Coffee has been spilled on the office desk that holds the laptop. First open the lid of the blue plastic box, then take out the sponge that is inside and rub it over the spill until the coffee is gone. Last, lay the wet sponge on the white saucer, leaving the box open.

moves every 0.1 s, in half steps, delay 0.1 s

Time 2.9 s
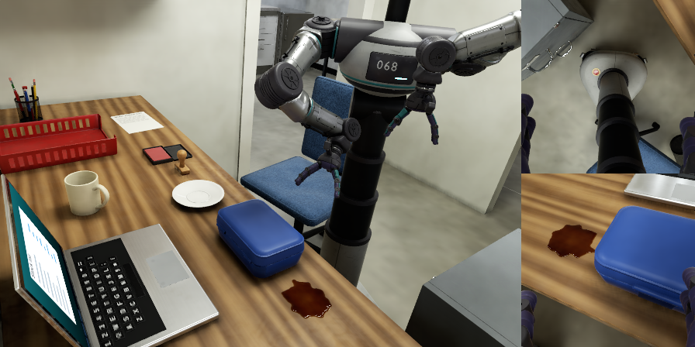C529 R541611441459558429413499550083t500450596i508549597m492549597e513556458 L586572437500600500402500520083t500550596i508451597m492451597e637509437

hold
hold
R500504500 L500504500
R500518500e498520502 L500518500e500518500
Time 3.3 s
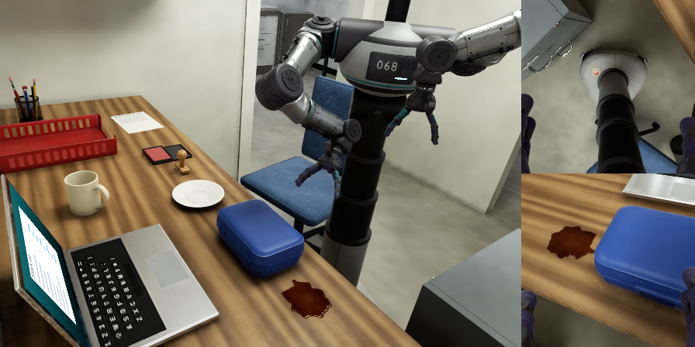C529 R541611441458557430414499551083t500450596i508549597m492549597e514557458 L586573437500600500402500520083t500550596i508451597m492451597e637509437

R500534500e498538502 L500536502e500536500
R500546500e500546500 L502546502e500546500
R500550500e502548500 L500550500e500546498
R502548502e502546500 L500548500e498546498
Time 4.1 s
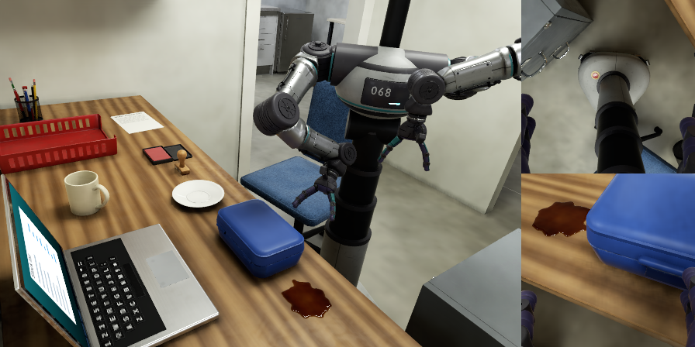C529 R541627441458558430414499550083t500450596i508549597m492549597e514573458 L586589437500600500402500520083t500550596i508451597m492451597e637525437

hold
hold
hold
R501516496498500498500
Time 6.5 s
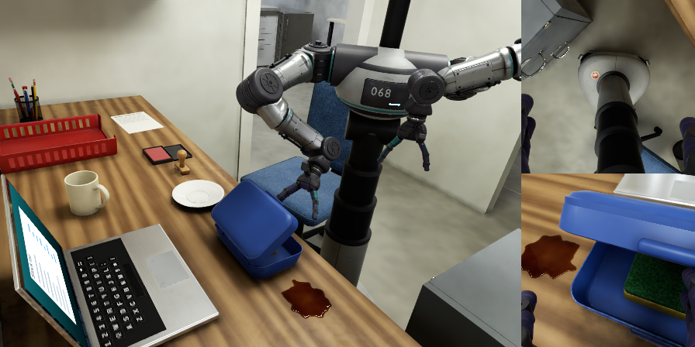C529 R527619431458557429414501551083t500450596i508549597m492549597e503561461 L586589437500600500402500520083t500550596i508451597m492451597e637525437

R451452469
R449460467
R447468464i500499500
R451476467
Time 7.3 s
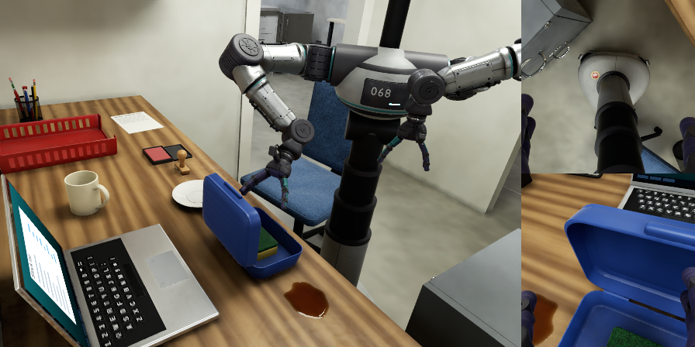C529 R508606418458557429414501551083t500450596i508549597m492549597e491546473 L586589437500600500402500520083t500550596i508451597m492451597e637525437

hold
hold
hold
hold
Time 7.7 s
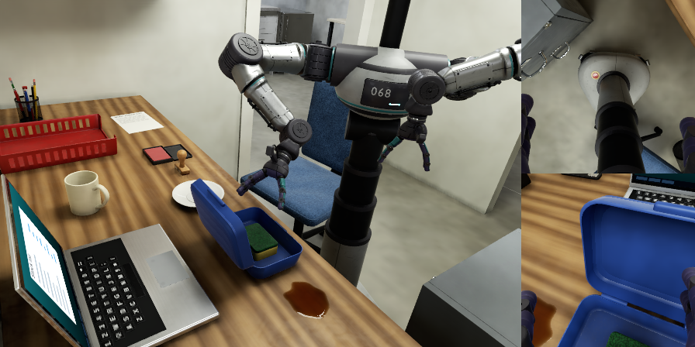C529 R507606418458557429414501551083t500450596i508549597m492549597e491546474 L586589437500600500402500520083t500550596i508451597m492451597e638525437

Re512486488
Re522466480
Re534458471
R500500500e540458469
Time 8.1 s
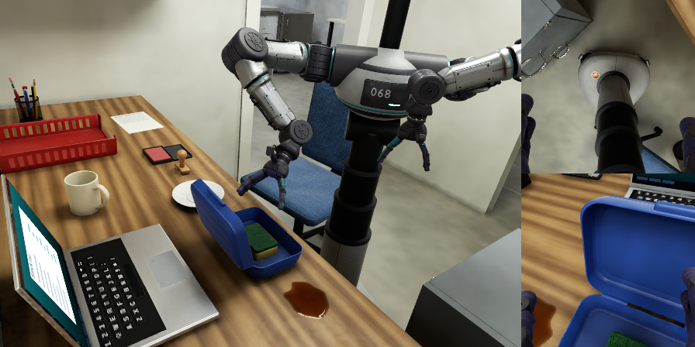C529 R507606418459557429414501551083t500450596i508549597m492549597e493542472 L586589437500600500402500520083t500550596i508451597m492451597e638525437

Re544460469
R500502500500496500500e541466475
R499510506502486500500e516486491
R498524514502472500500e486508508
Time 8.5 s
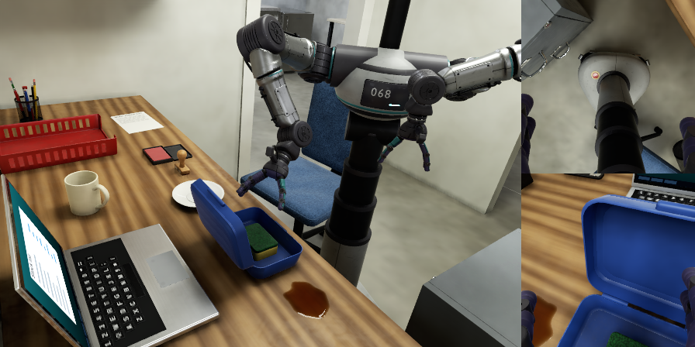C529 R507606418460557428413500549083t500450596i508549597m492549597e502534465 L586589437500600500402500520083t500550596i508451597m492451597e638525437

R496538522502456498500e466524522
R495548526504446499500e456534533
R497552528506440501500e455536539
R497552528506438501500
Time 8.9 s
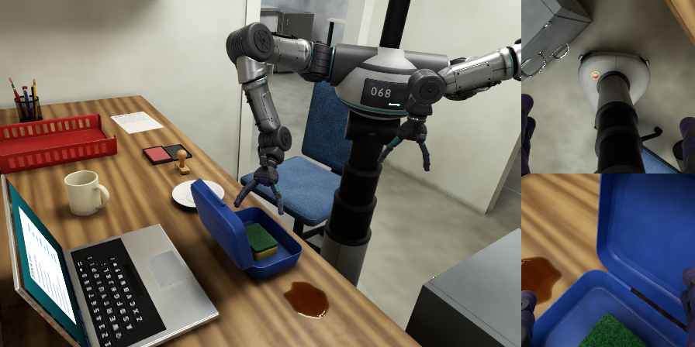C529 R507615422487560421401500516083t500450596i508549597m492549597e496538469 L586589437500600500402500520083t500550596i508451597m492451597e638525437

R497552528504438499500
R497552526504438499500e469546539
R495550526504440501500e482546523
R496546524504444503500e495534503
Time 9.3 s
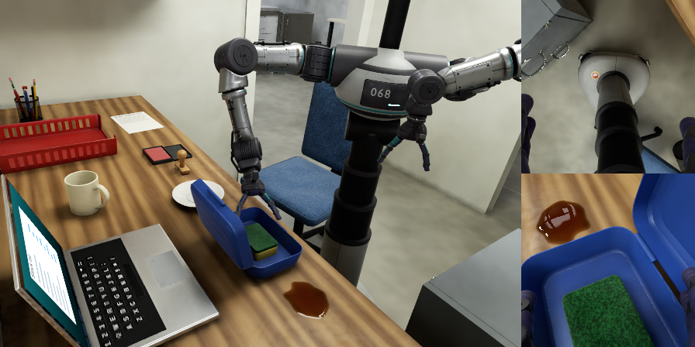C529 R507627428523562425404500470083t500450596i508549597m492549597e488548478 L586589437500600500402500520083t500550596i508451597m492451597e638525437

R496536520504458503500e506524487
R500522512502472500500e509514483 Le502504500
R501508506500486498500
hold
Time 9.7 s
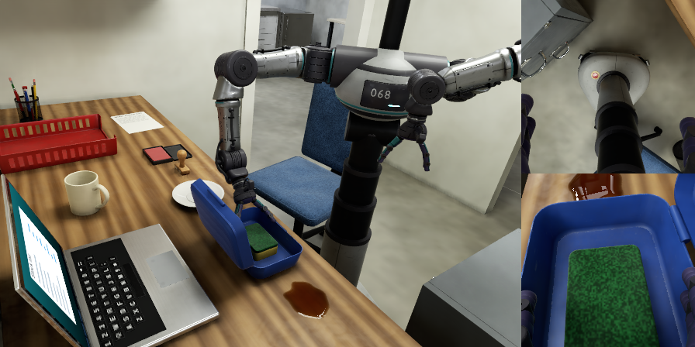C529 R506634432542564436416500446083t500450596i508549597m492549597e488553477 L586589437500600500402500520083t500550596i508451597m492451597e638526437

hold
hold
hold
hold
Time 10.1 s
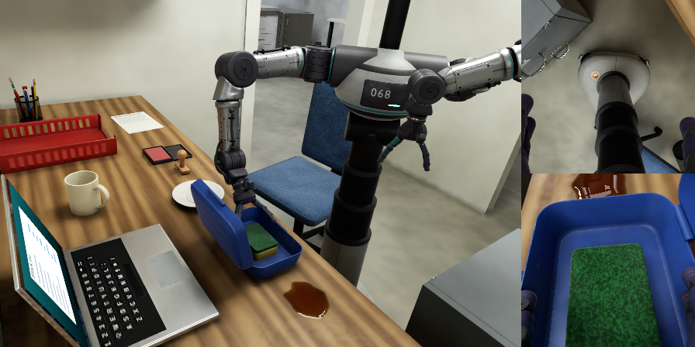C529 R506634432543564436416501445083t500450596i508549597m492549597e488554477 L586589437500600500402500520083t500550596i508451597m492451597e638525437

R502498498
hold
hold
R500502500
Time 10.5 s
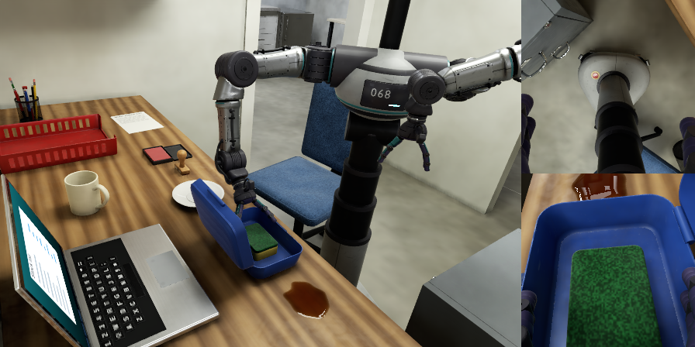C529 R506634432543564436416501445083t500450596i508549597m492549597e488554477 L586589437500600500402500520083t500550596i508451597m492451597e638525437

R502522500t500504500i500496500m500496500
R502540500t500507500i500493500m500493500
R500542500t500510500i500491500m500490500
R500534500t500510500i500490500m500490500
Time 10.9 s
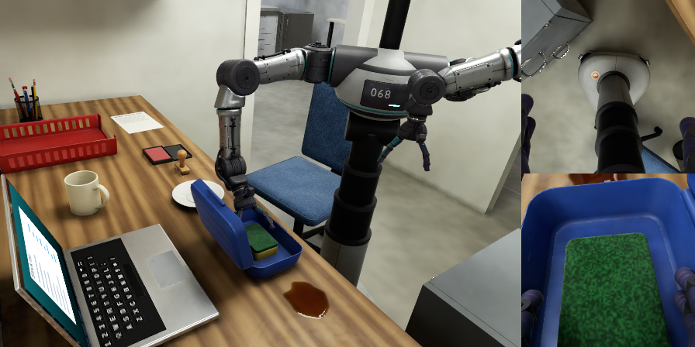C529 R507640432543564436416501445077t500455596i508543597m492543597e490558475 L586589437500600500402500520083t500550596i508451597m492451597e638525437

R502522502t500509500i500489500m500490500
R500510500t500507500i500489500m500489500
Rt500507501i500496500m500496500
Rt500521500i500483500m500483500
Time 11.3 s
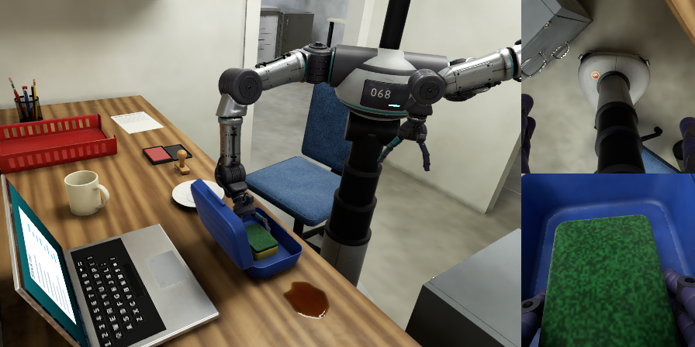C529 R506644432543564436416501445061t500462596i508535597m492535597e491563474 L586589437500600500402500520083t500550596i508451597m492451597e638525437

Rt500537493i500471496m500471496
Rt500541488i500466493m500466493
Rt500541485i500464489m500464489
Rt500541481i500465488m500464488
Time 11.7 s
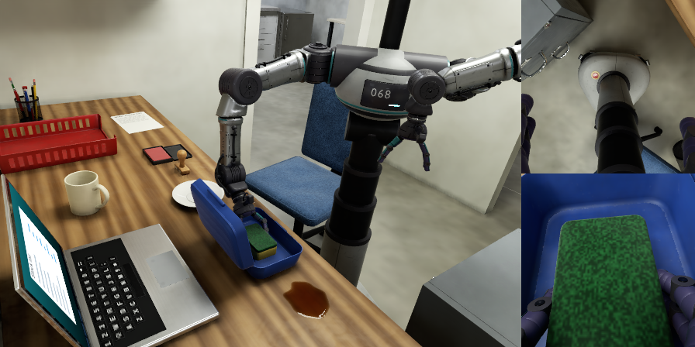C529 R507644432543564436416501445051t500468597i508530597m492530597e491563474 L586589437500600500402500520083t500550596i508451597m492451597e638525437

Ri500467488
Rt500533487i500473492m500473492
R500496502t500523494i500481496m500481496
R502474500500502500500t500512498i500489498m500489498
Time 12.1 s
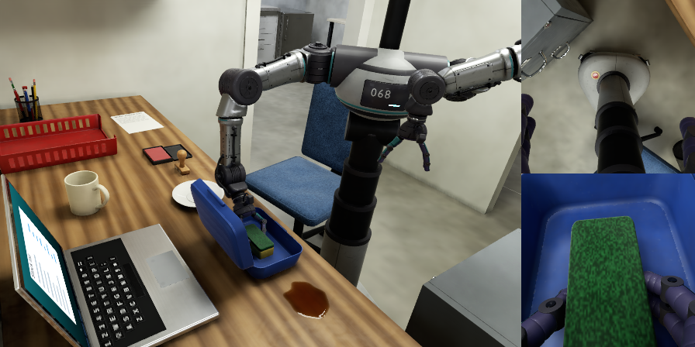C529 R507644432543564436416501445035t500477595i508523596m492523596e491563474 L586589437500600500402500520083t500550596i508451597m492451597e638525437

R505448495500508500500t500501501i500497500m500497500
R518438477500522502500t500496501i500501500m500501500
R534440457500534500500t500494501i500504500m500503500
R546458445500540498500t500504500i500495500m500495500
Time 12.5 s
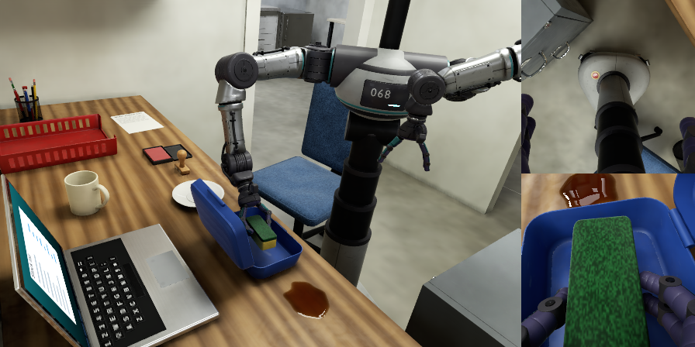C529 R509633428534564431410500456038t500474596i508523596m492523597e489555477 L586589437500600500402500520083t500550596i508451597m492451597e638525437

R552482438500544498500t500503499i500497500m500497500 L500500500
R555496431502548500500t500504499i500495500m500495500
R558500425502552502500
R558500423500554502500t500503500i500496500m500496500
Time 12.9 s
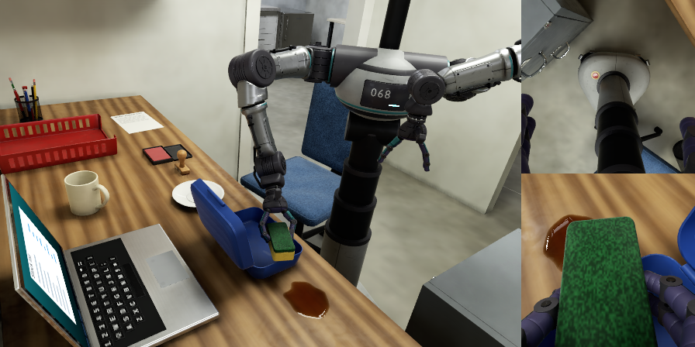C529 R520629413510564424401501487040t500472596i508524597m492523597e498551465 L586589437500600500402500520083t500550596i508451597m492451597e638525437

R558502423500554500500
R555516429500554500500
R549538442500552500500i500496499m500496499
R535550462500542500500
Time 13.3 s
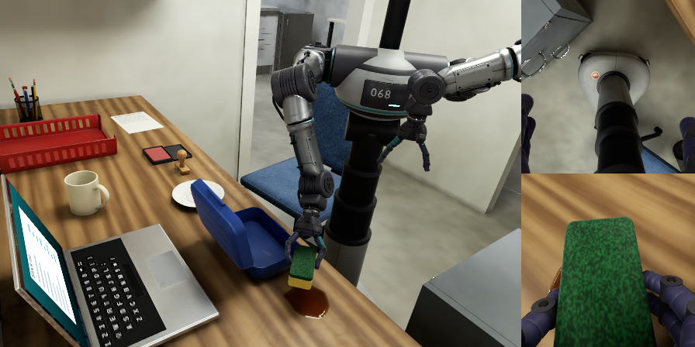C529 R532632397479564426404500527043t500470596i508524597m492524597e521554451 L586589437500600500402500520083t500550596i508451597m492451597e638525437

R518550481500526498500t500505500
R505536495500514500500
R500516500i500496500
R500504500500502500500
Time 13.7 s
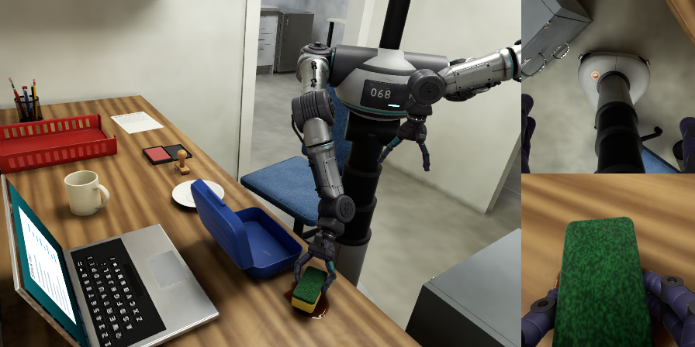C529 R536641393467564431410500544044t500469596i508524597m492524597e534567450 L586589437500600500402500520083t500550596i508451597m492451597e638525437

hold
hold
hold
hold
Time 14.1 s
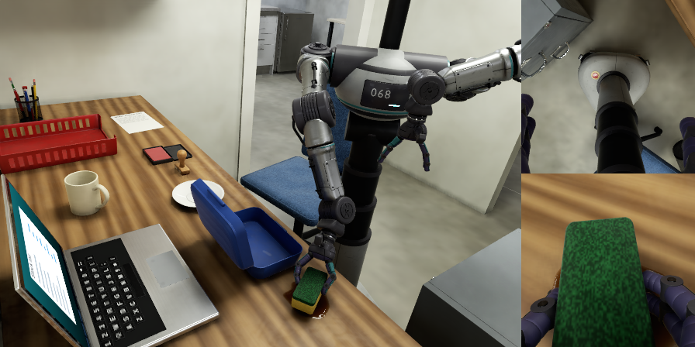C529 R536641393467564431410500544044t500469596i508524597m492524597e534568450 L586589437500600500402500520083t500550596i508451597m492451597e638525437

R498500502
hold
hold
hold
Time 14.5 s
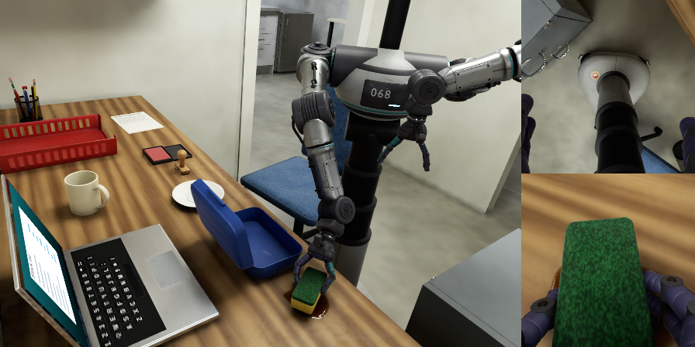C529 R535642393467564431410500544044t500469596i508524597m492524597e534568450 L586589437500600500402500520083t500550596i508451597m492451597e638525437

R498514502
R497526504
R503520509
R512508510500498500500
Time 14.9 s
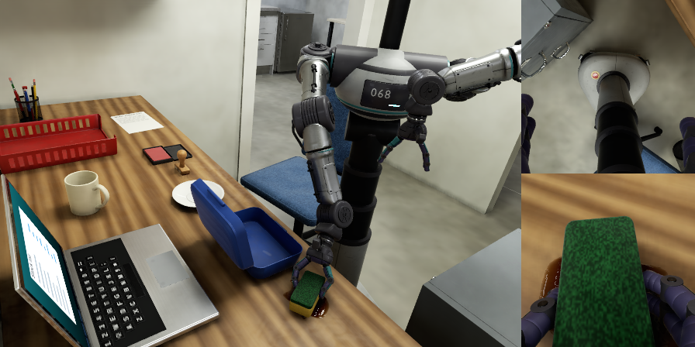C529 R535645394466564431410500544044t500469596i508524597m492524597e534571451 L586589437500600500402500520083t500550596i508451597m492451597e638525437

R525506509500494500500
R530504501500490500500
R518502491
R497502481500496498500
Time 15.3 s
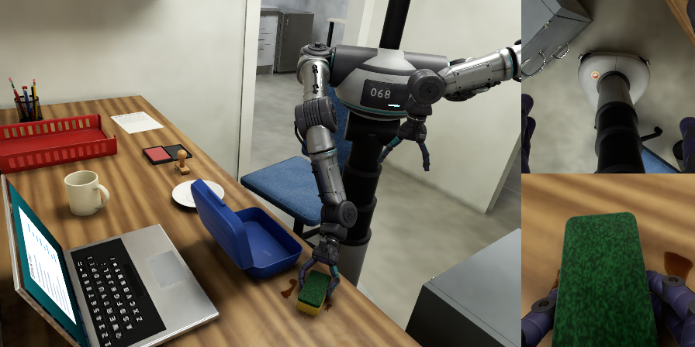C529 R539645394469564429408500540044t500470596i508525597m492525597e536571451 L586589437500600500402500520083t500550596i508451597m492451597e638525437

R473502483500502498500
R451502489500508500500
R451502499500514500500
R460502507500516500500
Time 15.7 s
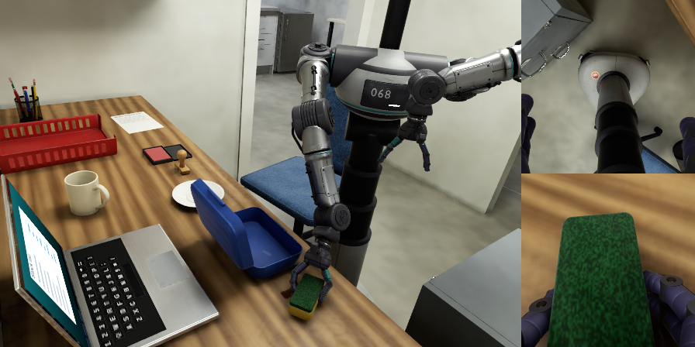C529 R533645392467564430410501543044t500468596i508524597m492524597e534573451 L586589437500600500402500520083t500550596i508451597m492451597e638525437

R475500514500512500500
R491500519502510500500
R514502523
R536502527500498500500
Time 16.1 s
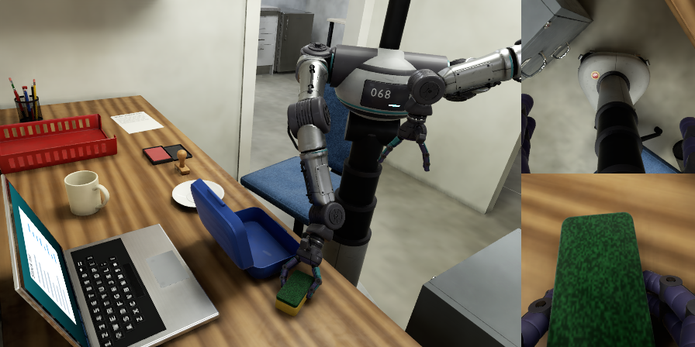C529 R529645395461564434414500551045t500468596i508524597m492524597e532572451 L586589437500600500402500520083t500550596i508451597m492451597e638525437

R553502522500488500500
R561502509500482500500
R556500496500480500500
R546500484500480500500
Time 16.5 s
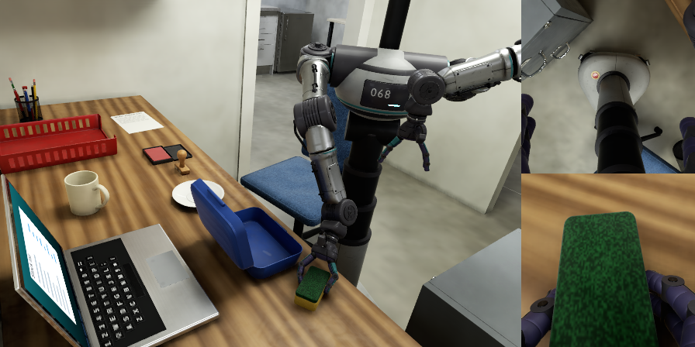C529 R540645398467564430410500543044t500469596i508525597m492525597e535571450 L586589437500600500402500520083t500550596i508451597m492451597e638525437

R523502474500486498500
R499502469500492498500
R470500472502500500500
R445500476502508500500
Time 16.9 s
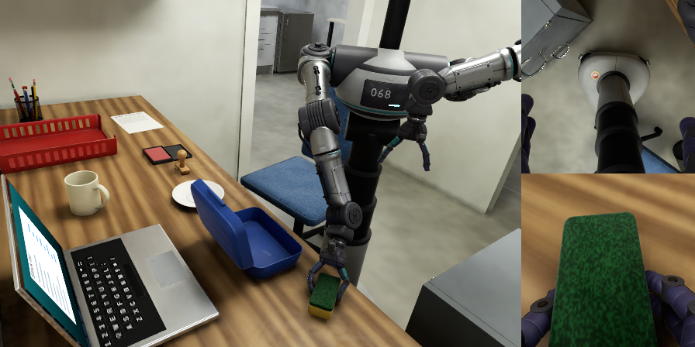C529 R543645392474564428406501535044t500469596i508525597m492525597e538572451 L586589437500600500402500520083t500550596i508451597m492451597e638525437

R431502486500514500500
R429502498500518500500
R440500508500520500500
R457500515500518500500
